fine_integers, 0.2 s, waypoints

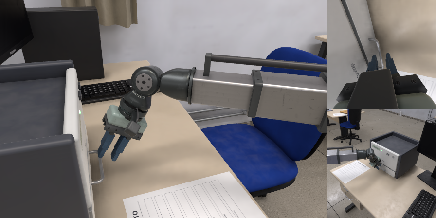R 427 724 810, 0 50 -87, 0 -87 -50, 26. Camera -90 747 1231, 82 -27 -50, -30 -95 2
42722,72369,80966,-26200,44,-51,2621

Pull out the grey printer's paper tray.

42225,73752,79270,-26205,50,-51,2621
